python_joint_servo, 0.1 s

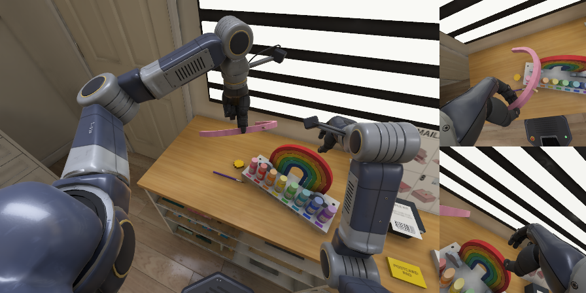R joints -3 46 -14 107 -4 -100 20, 564 -111 295, 29 6 -95, 96 -6 29, 32, tips 15 23 125, 24 70 125, 6 70 125, -10 40 66, -21 39 59. L joints 34 100 -70 80 93 -103 72, 497 124 327, -44 -30 -84, -80 -28 52, 10, tips 15 -34 124, 23 -60 125, 7 -59 126, -10 -43 56, -22 -41 51. Torso joints 550. Base. Camera 109 32 653, 64 28 -72, 40 -92 0
right.servo_j([-0.052, 0.807, -0.242, 1.871, -0.064, -1.743, 0.349])
right.gripper.move(0.032)
right.move_thumb(0.015, 0.023, 0.125)
right.move_index(0.024, 0.070, 0.125)
right.move_middle(0.006, 0.070, 0.125)
right.move_ring(-0.010, 0.040, 0.066)
right.move_little(-0.021, 0.039, 0.059)
left.servo_j([0.591, 1.738, -1.218, 1.390, 1.625, -1.801, 1.248])
left.gripper.move(0.010)
left.move_thumb(0.015, -0.034, 0.124)
left.move_index(0.023, -0.060, 0.125)
left.move_middle(0.007, -0.059, 0.126)
left.move_ring(-0.010, -0.043, 0.056)
left.move_little(-0.022, -0.041, 0.051)
torso.move(0.550)
base.move(0.000, 0.000, 0.000)

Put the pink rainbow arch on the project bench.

right.servo_j([-0.098, 0.895, -0.246, 1.696, -0.130, -1.798, 0.434])
right.gripper.move(0.031)
right.move_thumb(0.015, 0.024, 0.125)
left.servo_j([0.763, 1.782, -1.242, 1.519, 1.643, -1.779, 1.297])
left.gripper.move(0.000)
left.move_thumb(0.016, -0.056, 0.115)
left.move_index(0.022, -0.048, 0.121)
left.move_middle(0.005, -0.046, 0.120)
left.move_ring(-0.010, -0.044, 0.056)
left.move_little(-0.021, -0.041, 0.051)
